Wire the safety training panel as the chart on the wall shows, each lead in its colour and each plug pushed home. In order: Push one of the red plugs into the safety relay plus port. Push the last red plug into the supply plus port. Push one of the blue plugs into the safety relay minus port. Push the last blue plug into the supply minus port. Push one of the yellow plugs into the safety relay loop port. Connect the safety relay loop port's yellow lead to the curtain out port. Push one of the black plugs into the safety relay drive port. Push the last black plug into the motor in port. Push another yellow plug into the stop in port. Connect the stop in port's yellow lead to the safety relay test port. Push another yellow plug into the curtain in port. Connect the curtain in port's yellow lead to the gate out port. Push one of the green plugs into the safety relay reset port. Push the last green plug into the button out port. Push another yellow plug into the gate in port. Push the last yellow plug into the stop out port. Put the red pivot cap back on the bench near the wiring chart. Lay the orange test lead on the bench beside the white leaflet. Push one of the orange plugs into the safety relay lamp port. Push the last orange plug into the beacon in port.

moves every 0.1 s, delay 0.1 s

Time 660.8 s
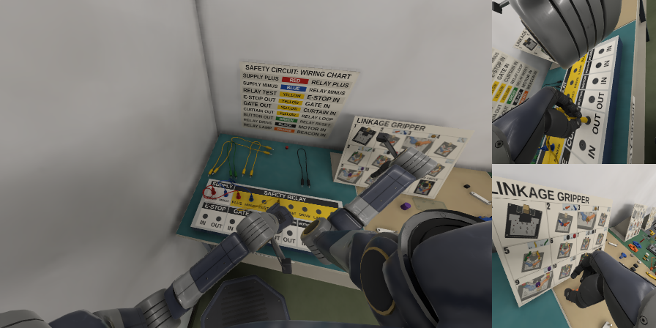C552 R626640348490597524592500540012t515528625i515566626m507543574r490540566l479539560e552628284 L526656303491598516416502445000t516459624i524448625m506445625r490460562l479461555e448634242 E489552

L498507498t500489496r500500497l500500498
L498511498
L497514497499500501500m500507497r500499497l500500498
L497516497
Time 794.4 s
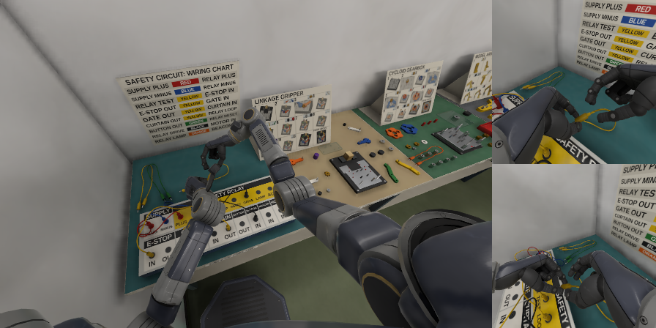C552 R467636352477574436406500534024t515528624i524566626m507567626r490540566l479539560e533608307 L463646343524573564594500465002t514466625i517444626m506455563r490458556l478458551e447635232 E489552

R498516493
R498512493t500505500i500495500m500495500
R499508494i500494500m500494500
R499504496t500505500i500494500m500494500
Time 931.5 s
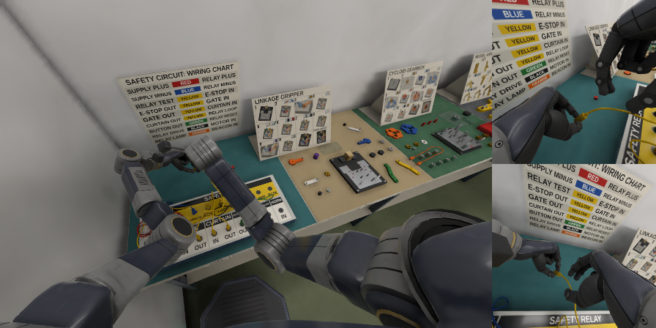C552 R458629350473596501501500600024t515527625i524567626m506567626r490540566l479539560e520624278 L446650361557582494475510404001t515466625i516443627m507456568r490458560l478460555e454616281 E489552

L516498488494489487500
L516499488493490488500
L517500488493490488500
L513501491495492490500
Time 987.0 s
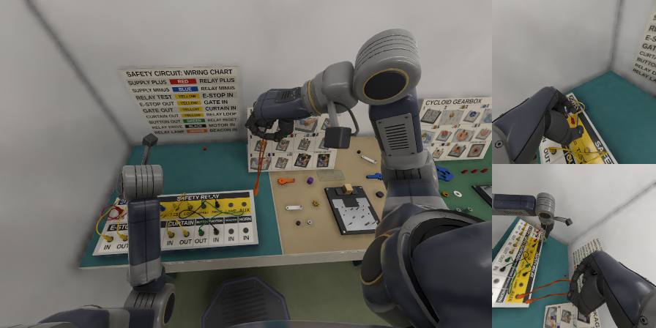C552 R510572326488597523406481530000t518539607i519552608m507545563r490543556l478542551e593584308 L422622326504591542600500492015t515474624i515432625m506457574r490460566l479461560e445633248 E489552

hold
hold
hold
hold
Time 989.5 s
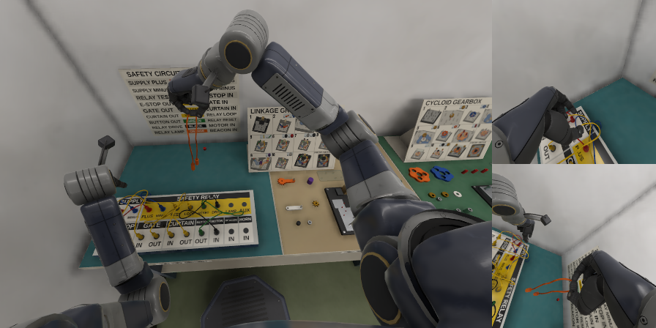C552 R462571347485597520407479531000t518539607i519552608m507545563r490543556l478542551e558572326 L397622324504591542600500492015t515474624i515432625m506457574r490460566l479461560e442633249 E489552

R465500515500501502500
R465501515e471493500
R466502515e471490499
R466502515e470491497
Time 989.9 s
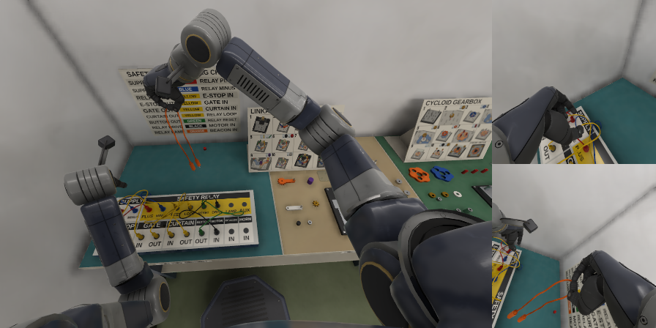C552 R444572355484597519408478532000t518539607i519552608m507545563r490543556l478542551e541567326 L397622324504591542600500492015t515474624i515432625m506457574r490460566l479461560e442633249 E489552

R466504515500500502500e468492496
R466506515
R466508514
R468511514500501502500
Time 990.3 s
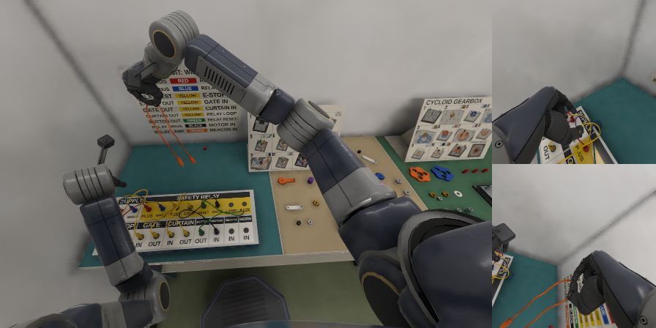C552 R430574361483597518408478532000t518539607i519552608m507545563r490543556l478542551e530564324 L397622324504590542600500492015t515474624i515432625m506457574r490460566l479461560e442633250 E489552

R471517513
R476524510
R483530508499500502500
R491531505
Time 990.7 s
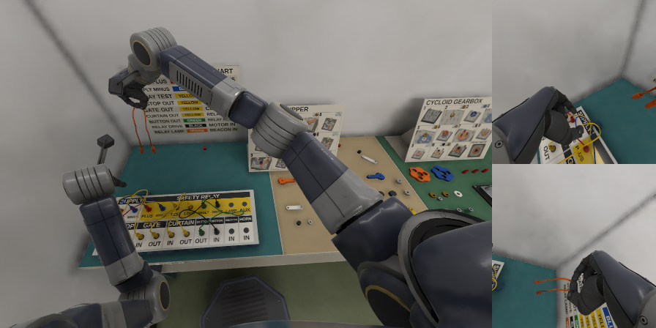C552 R415583368482597517409477533000t518539607i519552608m507545563r490543556l478542551e515564318 L397622324504590542600500492015t515474624i515432625m506457574r490460566l479461560e442633250 E489552

R498530502
R502530500
R505532499e507517501
R511533499499501500500
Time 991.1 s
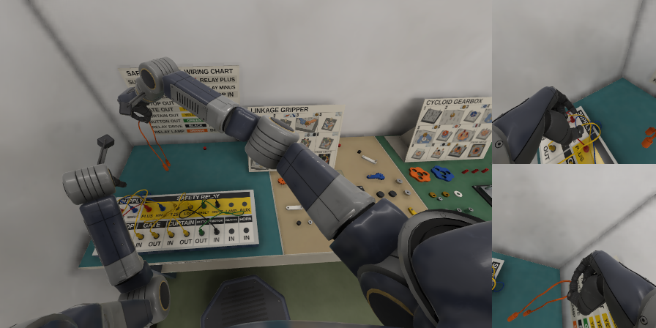C552 R413596369481597517409476533000t518539607i519552608m507545563r490543556l478542551e515570318 L397622324504591542600500492015t515474624i515432625m506457574r490460566l479461560e442633250 E489552

R518532500498501498500
R523530501498500497500
R527528501498500497500
R529526501497500497500 L501499499
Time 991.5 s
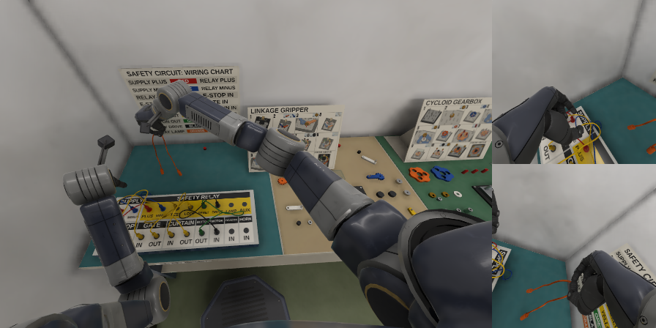C552 R420611369483597515409479535000t518539607i519552608m507545563r490543556l478542551e521579319 L397622324504591542600500492015t515474624i515432625m506457574r490460566l479461560e442633249 E489552

R530524501497500497500
R531523501497500498500
R532523501498500498500e524514501
R532522501498499497500
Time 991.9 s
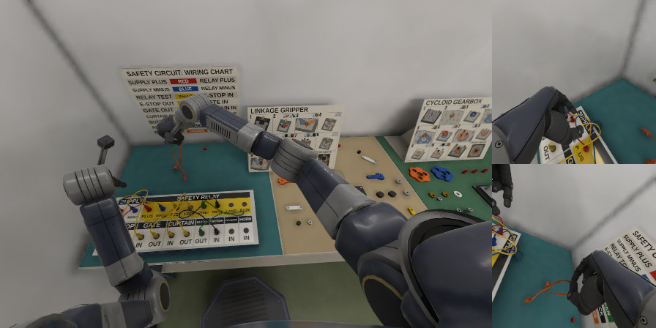C552 R435624370487599510408484536000t518539607i519552608m507545563r490543556l478542551e535589320 L397622324504591542600500492015t515474624i515432625m506457574r490460566l479461560e442633249 E489552

R531522501498499497500
R531523501498500498500
R531524502498500498500
R530524502498500498500
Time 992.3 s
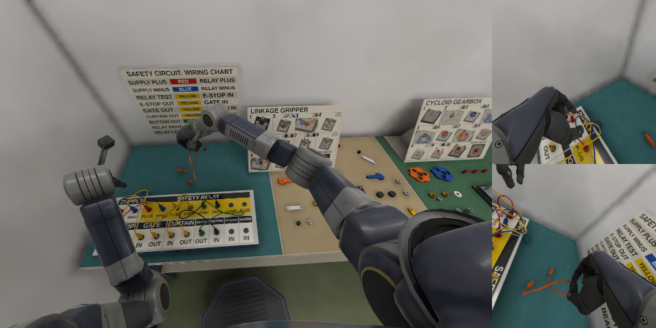C552 R447633371491599508407488536000t518539607i519552608m507545563r490543556l478542551e542594319 L397622324504591542600500492015t515474624i515432625m506457574r490460566l479461560e442633249 E489552

R530524501498500497500
R529524501497500497500
R529525501497500498500e515508495
R528526502498500498500
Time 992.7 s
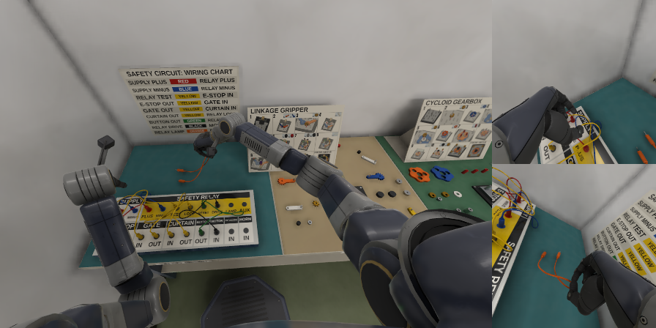C552 R460644372494600504407493536000t518539607i519552608m507545563r490543556l478542551e549600316 L397622324504591542600500492015t515474624i515432625m506457574r490460566l479461560e442633249 E489552

R527527501498500497500
R526527501498500497500
R526528501498500498500
R524530501499500498500
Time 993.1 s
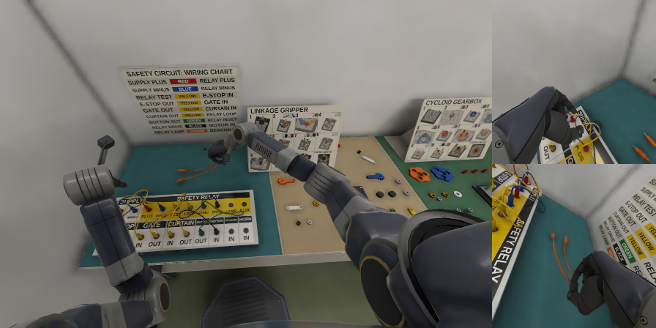C552 R473658373499600501407498536000t518539607i519552608m507545563r490543556l478542551e556605312 L397622324504591542600500492015t515474624i515432625m506457574r490460566l479461560e442633249 E489552

R523530501
R519529500
R515527500
R510522500
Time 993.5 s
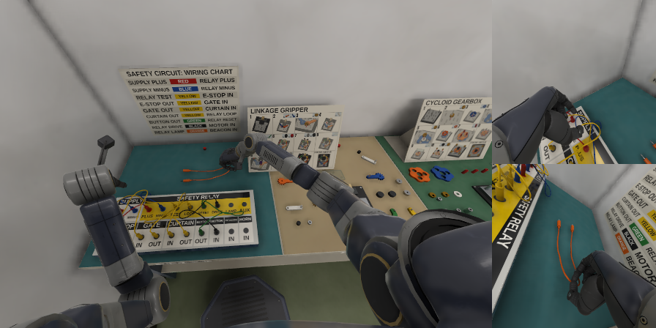C552 R483672374500600500407500536000t518539607i519552608m507545563r490543556l478542551e557610308 L397622324504591542600500492015t515474624i515432625m506457574r490460566l479461560e442633249 E489552

R506516499
R502508499t501504497i501498498m500500502r500499502l500499501
Rt500497498i499505499m500500504r500498506l501498505
Rt500493500i499510500m500499510l501498507
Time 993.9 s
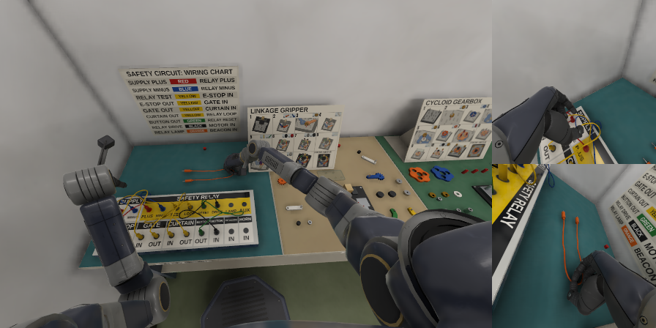C552 R485678374500600500407500536000t518539607i519552608m507545564r490542557l478541551e556611307 L397622324504591542600500492015t515474624i515432625m506457574r490460566l479461560e442633249 E489552

Rt500492501i498511501l501498506
Rt500494501i499506501m500499504r500500502l500499504
Rm499500502r500500502l500500502
Rr500500502
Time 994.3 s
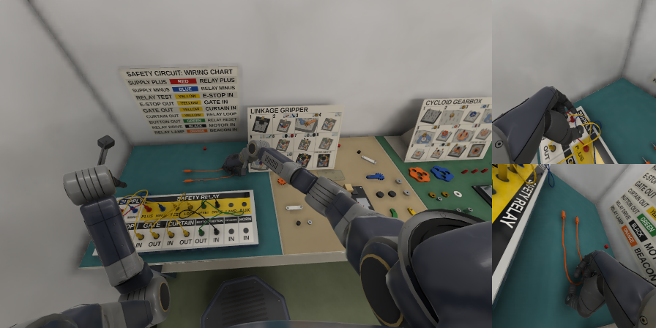C552 R485678374500600500407500536007t518531607i518563608m507543573r490541563l478539559e556611307 L397622324504591542600500492015t515474624i515432625m506457574r490460566l479461560e442633249 E489552

Rm500500502r500500502
Rr500500502
Rr500500502
R501498499
R501495499
R500489499e504495504
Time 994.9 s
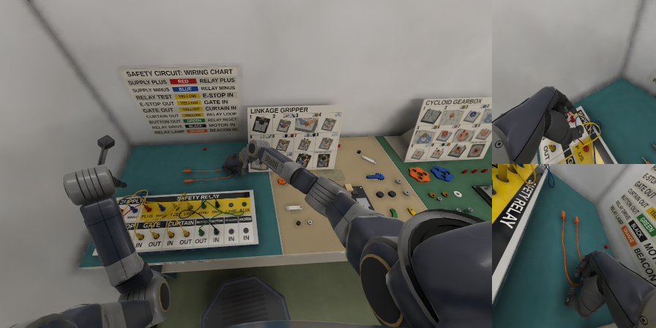C552 R485677374500600500407500536007t518531607i518563608m507543574r490541566l478539559e556611307 L397622324504591542600500492015t515474624i515432625m506457574r490460566l479461560e442633249 E489552

R500481499
R501471499
R501463498
R501456499
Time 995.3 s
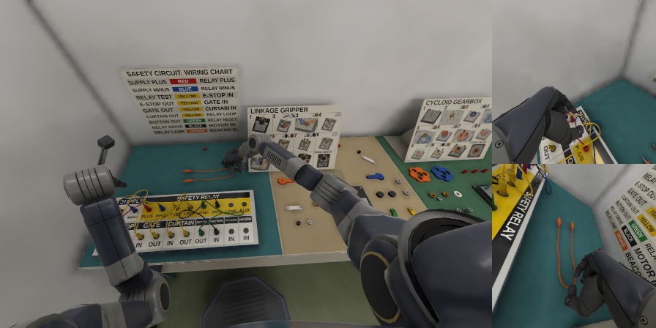C552 R485667374500600500407500536007t518531607i518563608m507543574r490541566l478539559e559609308 L397622324504591542600500492015t515474624i515432625m506457574r490460566l479461560e442633249 E489552

R500452499e509484510
R500452499e507482512
R500457499e505484510
R500474499
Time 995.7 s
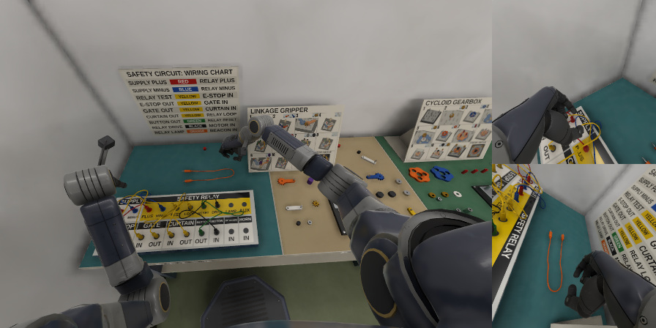C552 R485645374500600501407500536007t518531607i518563608m507543574r490541566l478539559e564602313 L397622324504591542600500492015t515474624i515432625m506457574r490460566l479461560e442633249 E489552

hold
hold
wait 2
Rt500497504i499504506m499500504
Rt500486514i500517515m499504520
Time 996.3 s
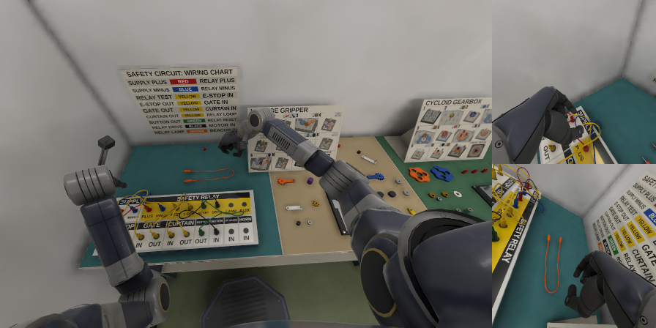C552 R485643374500600500407500536007t518531607i518563608m507543574r490541566l478539559e565601313 L397622324504591542600500492015t515474624i515432625m506457574r490460566l479461560e442633249 E489552

Rt501473517i502532516m498525542
Rt499465512i507536509m498550545
Rt499471503i505522502m500557528
Rt497484499i504509499m502535508
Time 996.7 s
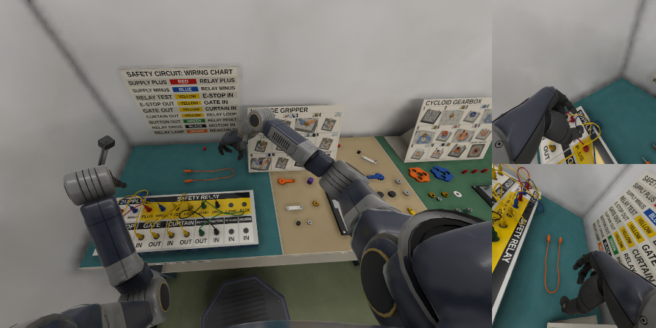C552 R485643374500600500407500536075t518499625i521601626m504578623r490541566l478539559e565601313 L397622324504591542600500492015t515474624i515432625m506457574r490460566l479461560e442633249 E489552

Rt498493498i502503499m502518499
Ri501502499m501507499
hold
hold
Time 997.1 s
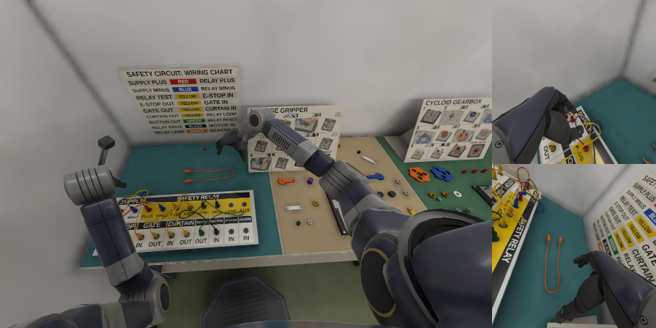C552 R485643374500600500407500536096t515488623i524604625m506605625r490541566l479539559e565601313 L397622324504591542600500492015t515474624i515432625m506457574r490460566l479461560e442633249 E489552

hold
R500493499t500513502i500496500m500492501 L501500500499507501500t500498500i500501500
R500488499t500518502i500491500m500487501 L501500501498515503500t501494499i501506499m500499499r500500499l500500499
R500491498t500516501m500488500 L502500503497517503500t500498500i500502500m500499500r499500500
